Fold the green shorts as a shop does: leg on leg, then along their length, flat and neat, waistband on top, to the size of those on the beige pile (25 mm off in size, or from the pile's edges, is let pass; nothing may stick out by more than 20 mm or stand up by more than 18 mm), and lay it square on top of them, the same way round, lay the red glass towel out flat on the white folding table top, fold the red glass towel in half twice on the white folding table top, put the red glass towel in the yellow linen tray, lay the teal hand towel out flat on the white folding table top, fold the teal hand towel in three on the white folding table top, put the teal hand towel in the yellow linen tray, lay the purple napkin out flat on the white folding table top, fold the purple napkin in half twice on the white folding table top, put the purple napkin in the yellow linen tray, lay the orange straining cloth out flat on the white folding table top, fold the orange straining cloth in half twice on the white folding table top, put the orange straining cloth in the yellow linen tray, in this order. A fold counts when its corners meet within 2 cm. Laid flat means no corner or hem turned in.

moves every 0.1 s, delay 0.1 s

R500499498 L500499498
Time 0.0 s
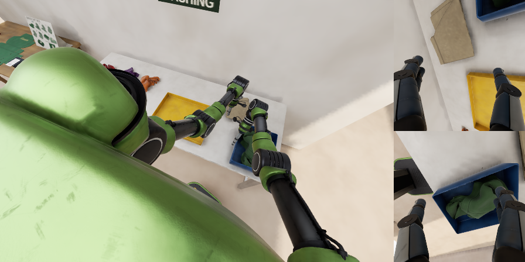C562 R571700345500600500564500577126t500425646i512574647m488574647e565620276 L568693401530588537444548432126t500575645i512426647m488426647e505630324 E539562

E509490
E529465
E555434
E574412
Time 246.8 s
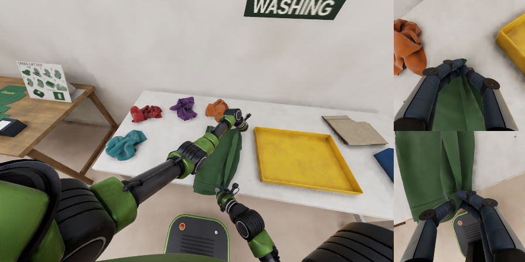C552 R532685297506583556588522458000t500495645i512503645m488505648e580636180 L571678399523577560569530434000t500507646i512497647m488495647e492619310 E508552

R502508498499500502500 L503516498503506502500
R502508498499500502500 L502516498503506502500
R502508498498501502500 L502515498503506503500
R501508497 L501516498503506503500
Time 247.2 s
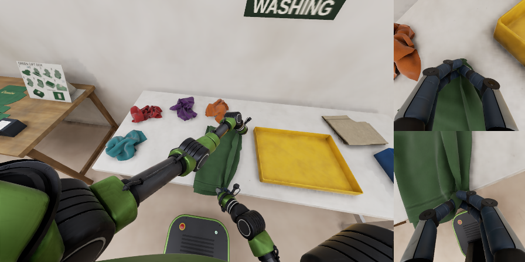C552 R534688297504584555588523458000t500495645i512503645m488505648e576636178 L573684399526575561564534431000t500507646i512497647m488495647e495616311 E508552

R501507498498500501500 L501513499503505502500
R501505498499500501500 L500510499502504502500
L499505498
hold
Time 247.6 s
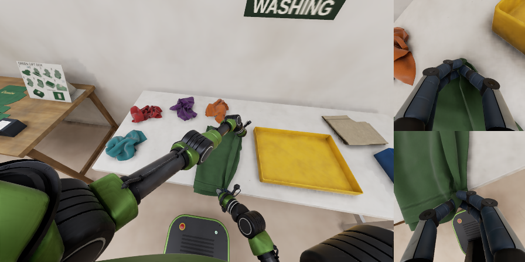C552 R534691296503585553587523457000t500495645i512503645m488505648e573636177 L574689399527574562559538428000t500507646i512497647m488495647e498608315 E508552

L498500498
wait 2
Rt500530480i500479488m500473484 Li500513493
Rt500520488i500488493m500483490 Lt500491495i500506496m500505497
Rt500499497i500506499m500502497 Lt500505498i500491498m500492499
Rt500483500i500518501m500516499 Lt500516499i500484499m500484500
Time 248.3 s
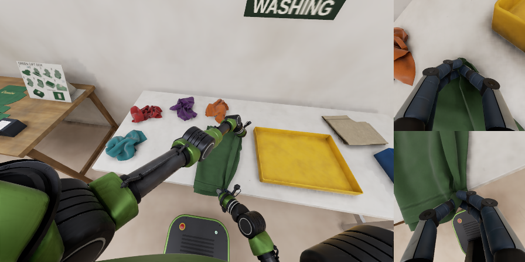C552 R534691296503585553587524457000t500494645i512503645m488505648e573636177 L573689399527574561558538428000t500507646i512497647m488494647e499604316 E508552

Rt500480501i500521502m500518499 Lt500518500i500480500m500482501
Rt500480502i500520502m500518500
Rt500491501i500509501m500509500 Lt500506500i500492500m500494500
Rt500498500i500502500m500502500 Lt500501500i500498500
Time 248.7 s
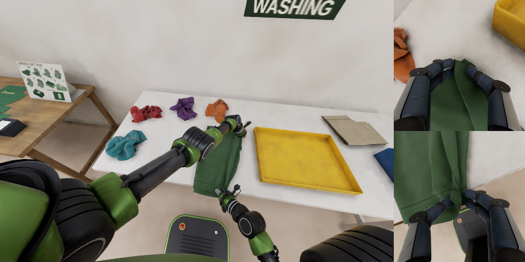C552 R534691296503585553587524457027t500477645i512521647m488521646e573636177 L573689399527574561558538428027t500523645i512479647m488478647e499604316 E508552

hold
hold
Ri500499500
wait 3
R501500500499499498500 L500500499500498498500e497511495
R503501500499497495500 L502500498500495495500e495520491
R506501501498495492500 L505501496499490492500
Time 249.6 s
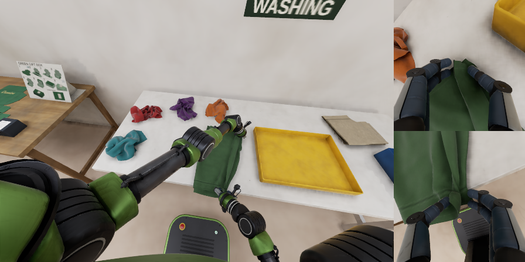C552 R534691296504585552587523457031t500475645i512523647m488523646e572636177 L574689399527574561559538428030t500524645i512477646m488477646e499605316 E508552

R509500501498494490500 L507501495499487490500
R511500500498495488500 L509502495499488489500
R512500498498496487500 L510501496501491490500
R513500498498497487500 L511499496503495492500
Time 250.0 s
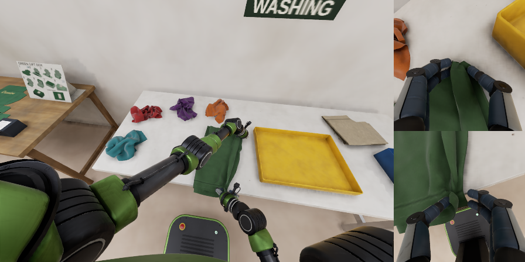C552 R538691296510585551592512462031t500475645i512523647m488523646e569637178 L576690398526572564571530436030t500524645i512477646m488477646e497613311 E508552

R514500498498497488500 L511500496503497493500
R515500497498497489500t500501501 L512499496503498493500
R514500497498498489500 L511498496503498494500
R512500497499499491500 L509499496503498495500
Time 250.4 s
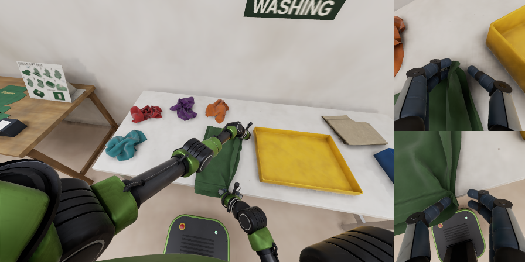C552 R543691296520584550594498466031t500475645i512523647m488523646e569637178 L580690397529568567577525441030t500524645i512477646m488477646e498614310 E508552

R509500498499499493500 L507499497
L503499499502499498500e505492502
L501498500
Le499504499
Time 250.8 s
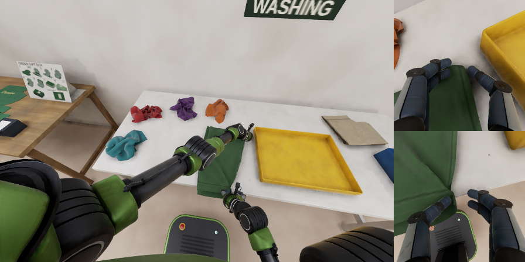C552 R547691295527583549594489467030t500476646i512523647m488523646e569637178 L584690397531564570579523443030t500524645i512477646m488477646e501610311 E508552

Rt500501499
hold
hold
R500493500500499499500 L499491498497499500500
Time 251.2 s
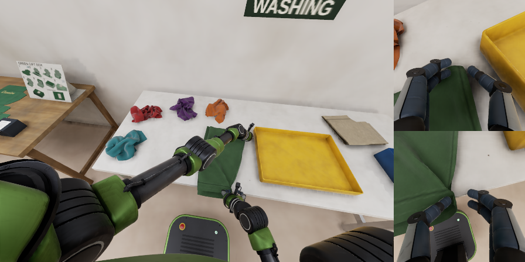C552 R547691295527583549594489467030t500476645i512523647m488523646e569638178 L584690397531564570579523444030t500524645i512477646m488477646e500611310 E508552

R500485501499498498500 L499481497495497500500
R500475504498498497500 L498467496491495501500
R500470507497497497500 L496457494490493501500
R504471513497497499500 L490453494490493500500
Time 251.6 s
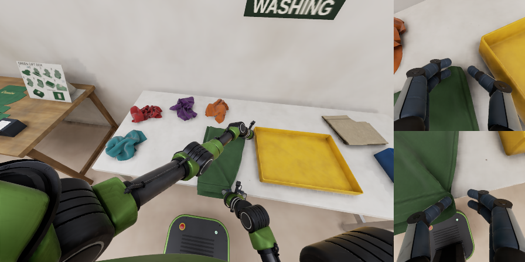C552 R547687296528583549594487469030t500476645i512523647m488523646e568638179 L584685396529568567581520445030t500524645i512477646m488477646e497618307 E508552

R509475518498497501500t500499500 L481456492492493500500
R513479522499498502500 L472459493494494500500
R516482524499498502500 L466463493496494499500
R517484526499499503500 L461468493496495499500
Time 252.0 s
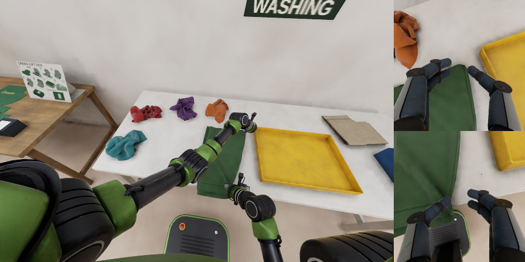C552 R550678302526584547595486473030t500476645i512523647m488523646e558644185 L578670393524575562585515449030t500524645i512477646m488477646e493625303 E508552

R518486526499499503500 L458473492496495499500
R518488524499498503500 L455478493496495500500
R518489522499498503500i500501500m500501500 L454483492496494500500t500501500i500499500m500499500
R517490520 L452487491497494499500
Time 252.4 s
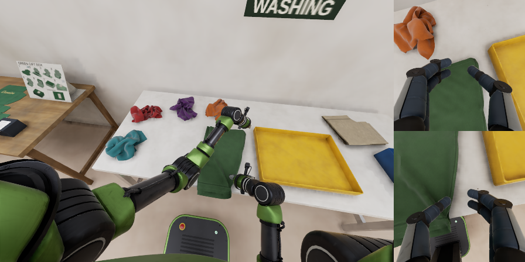C552 R556673311522586547596490475030t500476645i512523647m488523646e550650199 L565660391521578559588512454030t500524645i512477646m488477646e485633299 E508552

R515490518500500501500t500499500m500502500 L452491489497495499500t500502500i500498500
R513490517500501501500i500501500 L451493489498495499500m500499500
R513491516t500498500i500501500 L452494489499495499500m500499500
R512491515500502501500i500501500 L452495489499495499500i500499500
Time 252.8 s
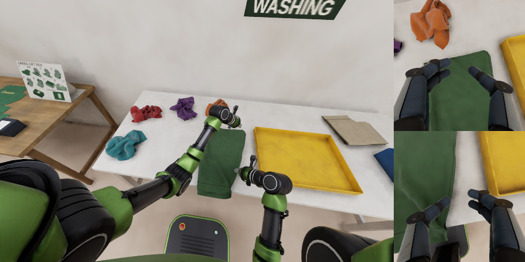C552 R562670317519586547597492476032t500475645i512524647m488524646e548654210 L548656387518580558591509460033t500526645i512476647m488476646e476640295 E508552

R512491514500501501500t500498500i500502500m500502500 L452495489499495499500t500501500i500498500m500498500
R512491514500501502500 L452495488499495499500
R512492513i500502500 L452495488499495499500t500502500m500498500
R511493513500501501500t500499500 L452496487499495499500
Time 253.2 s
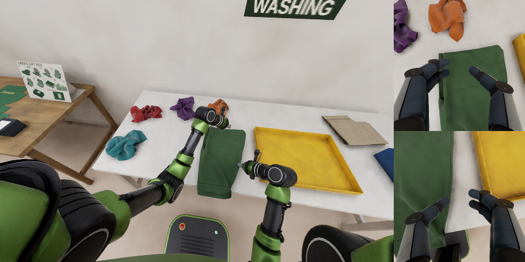C552 R566667323518587546596494474036t500473645i512526647m488526646e550656219 L531655383516580558593507465035t500526645i512474647m488474647e468646289 E508552

R510493512500501501500t500499500m500501500 L452496487499495499500i500499500m500499500
R510493511500502501500i500501500 L452497487499496499500t500501500m500499500
R509494510t500498500i500501500m500502500 L452496488499496499500t500502500i500498500m500498500
R509494510500501501500 L452497487498495499500m500499500
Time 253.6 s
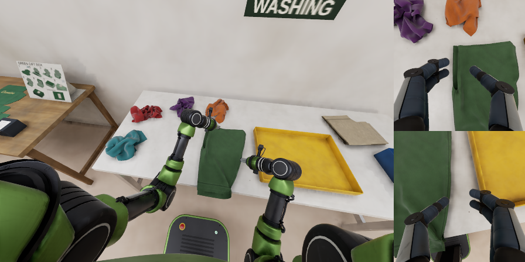C552 R570665327517587546596495473038t500472645i512527647m488527646e552657226 L514653379514580558595505470038t500528645i512473647m488473647e460651283 E508552

R508495509500501501500i500502500m500502500 L453497487498495499500i500498500m500498500
R507495508500501501500 L452497487499495499500
R507496507500501501500t500499500 L452497487499496499500t500501500
R506496506500501501500 L452498487499496499500
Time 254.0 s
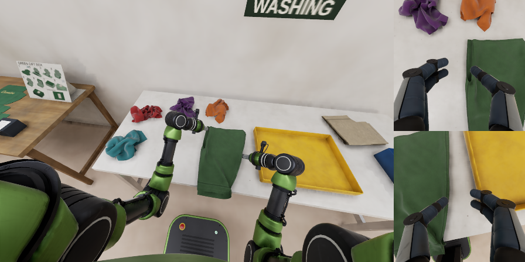C552 R573663331517588545596496472041t500470645i512528647m488529646e554658232 L498652375512581557597503475041t500530645i512471647m488471647e454653277 E508552

R506497505500501501500t500499500i500501500m500501500 L452499486499496499500t500501500i500499500m500499500
R505497504500501501500t500499500 L453499486499496500500
R505497504500501501500t500498500i500502500m500502500 L452499486499495500500t500502500i500498500m500498500
R504498502 L452498486499495499500
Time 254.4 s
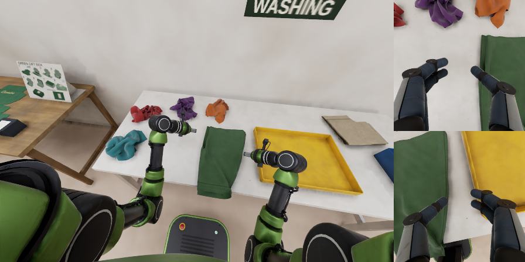C552 R576662333516588545596498471043t500470645i512529647m488529646e555658235 L481652370511581557598501480043t500530645i512471647m488471647e449655271 E508552

R504498501500501501500 L453498486499496499500i500499500m500499500
L460499488499497499500
R502499500 L470500490499497500500
R501499500500500501500 L482500494
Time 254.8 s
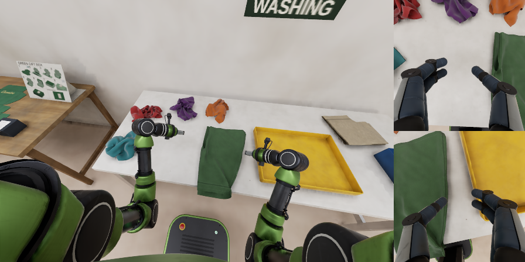C552 R577662334515588545595499470046t500468645i512531647m488531646e556658237 L465652366509582557599500485045t500532645i512469647m488469647e445656267 E508552

hold
hold
hold
hold
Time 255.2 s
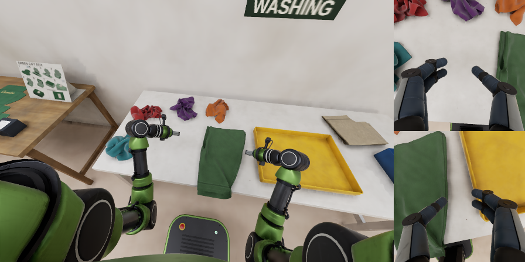C552 R577661334515588545595500470046t500468645i512531647m488531646e556658237 L460652364508582556599500487046t500532645i512469647m488469647e444657266 E508552

hold
hold
L501500499
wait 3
B499499500
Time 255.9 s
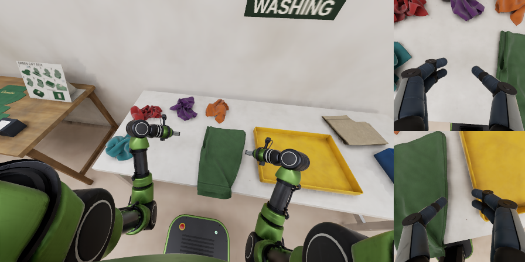C552 R577661334515588545595500470046t500468645i512531647m488531646e556658237 L461652364508582556599500487046t500532645i512469647m488469647e445657266 E508552

B493494500
B481485500
R502499496 B471476500
B468473500
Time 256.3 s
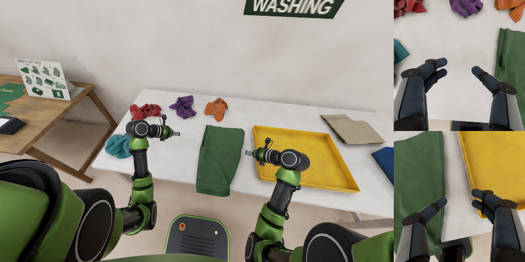C552 R583662332515589544595499469046t500468645i512531647m488531646e561658236 L466653362508583556599499486046t500532645i512469647m488469647e449656264 E508552

B473477500
B485487500
hold
hold
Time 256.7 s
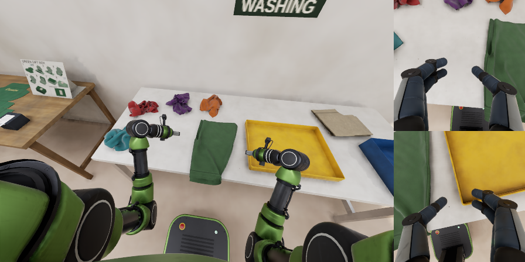C552 R580662334514588545595500470046t500468645i512531647m488531646e558659239 L463652363507582557599501487046t500532645i512469647m488469647e446658266 E508552

hold
hold
hold
R502499496501500500500
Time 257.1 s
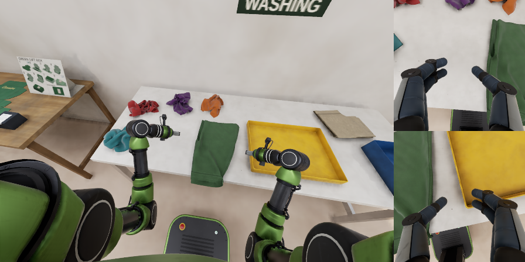C552 R580660336515588544595499469046t500468645i512531647m488531646e558656238 L463650366508582556599500486046t500532645i512469647m488469647e447655267 E508552

hold
hold
L499500501
hold
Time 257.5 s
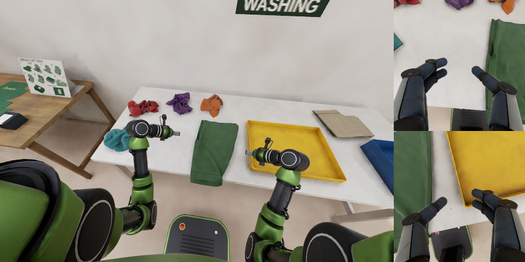C552 R577662338515588545595499469046t500468645i512531647m488531646e555659241 L460653368508582556599500486046t500532645i512469647m488469647e444657269 E508552

hold
hold
R498501498501497498500i500501500m500501500 L501502495501503502500i500499500m500499500
R496502496501493496500t500499500 L502505491503506503500t500501500i500498500m500498500
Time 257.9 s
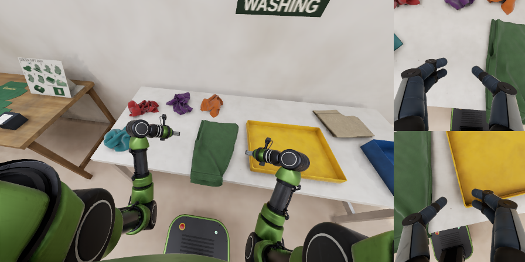C552 R577662338515588545595499470046t500468645i512531647m488531646e555659240 L460653368508582556599500486046t500532645i512469647m488469647e444657269 E508552

R492504494502489493500 L503509485504510505500
R490506491503485491500t500498500i500502500m500502500 L504511481506513507500t500502500i500498500m500498500
R488507490504483490500 L504513478506515509500
R489508490504482489500t500498500i500502500m500502500 L504514477507515509500t500502500i500498500m500498500
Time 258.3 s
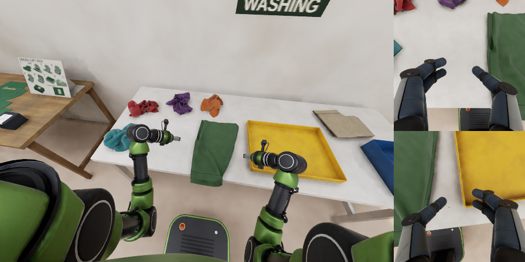C552 R574664336516585549598492483048t500467645i512532647m488532646e554659237 L461656363509580560596508474048t500533645i512468647m488468647e444658264 E508552

R489509490504482489500 L505514478507515509500
R489509490504482489500t500498500i500502500m500502500 L505514478507516509500t500502500i500498500m500498500
R488509490504482489500 L506514479506516509500
R488508490504483489500t500498500i500502500m500502500 L506514479506516509500t500502500i500498500m500498500
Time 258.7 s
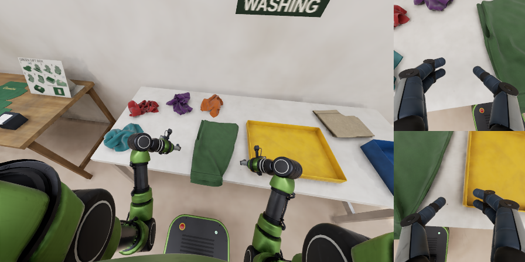C552 R570667333515581557598479504052t500465645i512534647m488534646e552658231 L463661356512576564588521458052t500535645i512466647m488466647e445659254 E508552

R488509489504483489500 L506514479506516509500
R488509488504482489500t500498500i500502500m500502500 L505514479507516509500t500502500i500498500m500498500
R488510488504482489500 L505514479507515509500
R488510488503482489500t500498500i500502500m500502500 L505515479507515509500t500502500i500498500m500498500
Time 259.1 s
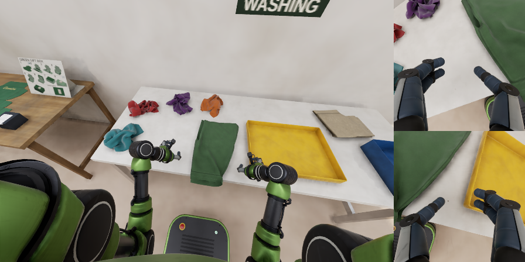C552 R566670330513576564591465523055t500463645i512535647m488535646e549657224 L465666349517572567576534444055t500537645i512464647m488464647e445658245 E508552

R488511489503482490500 L506515480506515509500
R488511489503482489500t500498500i500502500m500502500 L506515480506516509500t500502500i500498500m500498500
R488511489504482489500 L506514481506516509500
R488510489504483489500 L506514481506516510500
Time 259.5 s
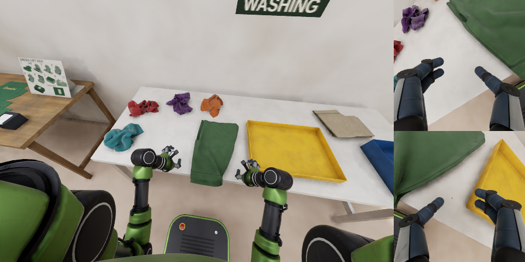C552 R562674326508571569578452540058t500462645i512537647m488537646e548656218 L468671342522569569560546435059t500538645i512463646m488463646e445657236 E508552

R488510488502483488500 L506514481506515511500
R487510488501484487500 L506513481506514513500
R487511487501484486500 L505512482506513514500
R487511487501485486500 L506512482506513514500
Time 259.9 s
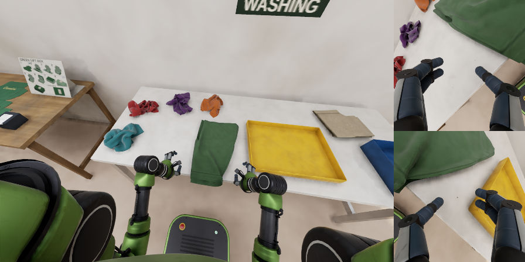C552 R557678323504569573561441553059t500461645i512538647m488538646e548654211 L470676336525567570540559430060t500539645i512462646m488462646e444655228 E508552

R487511486501484485500 L506512482506514514500
R487510486501484485500 L506512482506514514500
R487511486500484486500 L506512483506513514500
R486513487500485486500 L507513483505513514500
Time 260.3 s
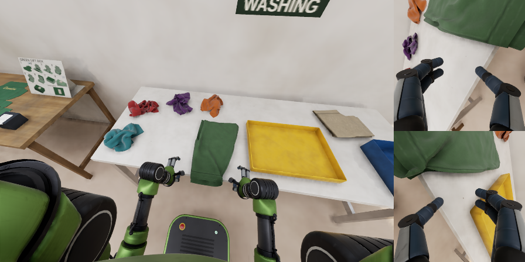C552 R553682318502567574538431562059t500461645i512538647m488538646e551652205 L472680330526566571517569429060t500539645i512462646m488462646e439653222 E508552

R486515488500485486500 L508515484505513514500
R486516488501485486500 L509517485505514514500
R486519489501485488500 L510522486505513512500
R486523490502486490500 L511525488504512510500
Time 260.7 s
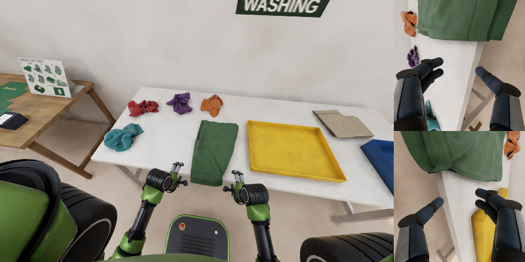C552 R548687314499567575514426566060t500461645i512538647m488538646e557650200 L475686325526566571494574433060t500539645i512462646m488462646e432650218 E508552

R488523493502490494500 L511525490503509506500
R491520495501493497500 L509520493501506503500
R495513497 L506513496
L503506498500502500500
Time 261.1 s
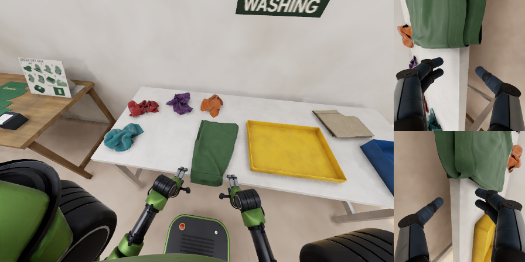C552 R544695311495566575501425566060t500461645i512538647m488538646e562648197 L478694322528566570481575437060t500539645i512462646m488462646e426649217 E508552

hold
hold
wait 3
R500500501 L500500501
hold
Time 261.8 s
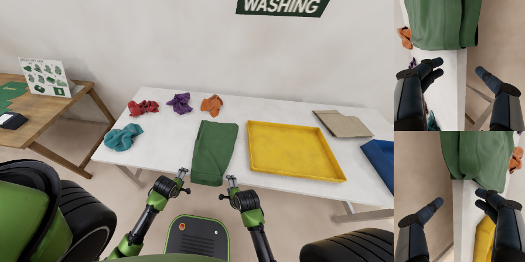C552 R543695311495566575500425566060t500461645i512538647m488538646e563648196 L479695321529565570481575437060t500539645i512462646m488462646e426649217 E508552

R500500501
hold
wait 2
R496500500 L503500499
R493500501501499500500 L506500499
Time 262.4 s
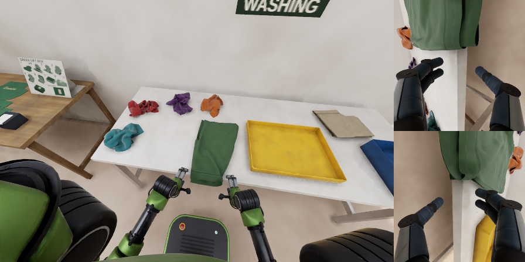C552 R543695312495566575500425566060t500461645i512538647m488538646e563648197 L479695322529565570481575437060t500539645i512462646m488462646e426649217 E508552

R487500502 L511500498500501500500
R484499502500498500500 L514500498500502500500
R481499503500497501500 L517500498
R481499503500497501500 L517499498500502500500
